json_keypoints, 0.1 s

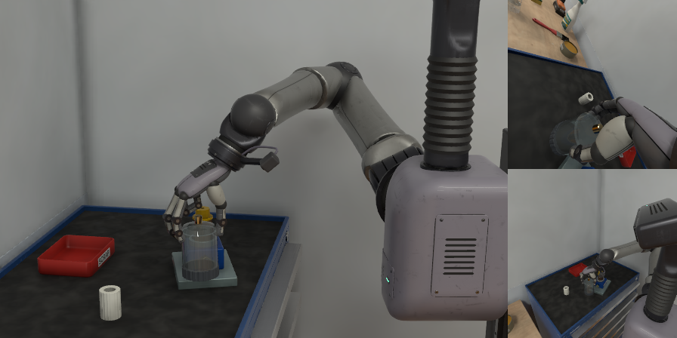R 401 -116 118, -2 -2 -100, 95 32 -2, 50, tips 13 7 104, 20 69 105, 6 70 105, -8 36 47. Base. Camera 331 1065 532, -1 -97 -25, -100 1 0
{"arm": {"points": [403.2, -114.2, 238.1, 368.1, -127.5, 118.9, 434.6, -105.3, 117.4], "thumb": [12.9, 7.1, 104.4], "index": [20.1, 69.2, 104.9], "middle": [5.7, 70.3, 105.2], "ring": [-8.3, 36.0, 46.7]}, "base": [0.0, 0.0, 0.000]}

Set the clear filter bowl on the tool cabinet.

{"arm": {"points": [402.2, -114.5, 198.6, 375.7, -115.3, 78.5, 430.2, -115.4, 78.8], "thumb": [13.7, 24.0, 102.5], "index": [19.2, 62.0, 104.2], "middle": [5.8, 60.3, 103.4]}}
